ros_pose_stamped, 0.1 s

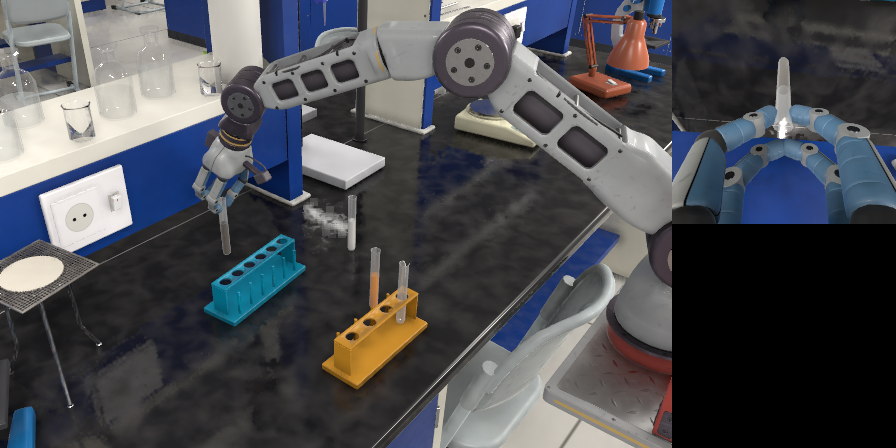R 1024 274 1044, 41 5 -91, -15 99 -1, 8, tips 18 -12 145, 18 12 145, -18 5 142, -18 -5 142. Base. Camera 140 970 1655, 55 -66 -52, -77 -64 0
pose: {position: {x: 1.0241, y: 0.2743, z: 1.0437}, orientation: {x: -0.074, y: 0.975, z: 0.009, w: 0.209}}
gripper: {position: 0.0083}
thumb: {thumb_x: 0.0184, thumb_y: -0.0123, thumb_z: 0.1450}
index: {index_x: 0.0184, index_y: 0.0120, index_z: 0.1449}
middle: {middle_x: -0.0184, middle_y: 0.0046, middle_z: 0.1419}
ring: {ring_x: -0.0184, ring_y: -0.0046, ring_z: 0.1419}
base: {forward: 0.0000, left: 0.0000, turn_left: 0.000}

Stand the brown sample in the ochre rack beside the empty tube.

pose: {position: {x: 1.0178, y: 0.2741, z: 1.0827}, orientation: {x: -0.074, y: 0.975, z: 0.009, w: 0.208}}
gripper: {position: 0.0000}
thumb: {thumb_x: 0.0184, thumb_y: 0.0196, thumb_z: 0.1246}
index: {index_x: 0.0184, index_y: -0.0305, index_z: 0.1132}
middle: {middle_x: -0.0184, middle_y: -0.0304, middle_z: 0.1145}
ring: {ring_x: -0.0184, ring_y: 0.0304, ring_z: 0.1145}
base: {forward: 0.0000, left: -0.0001, turn_left: 0.000}
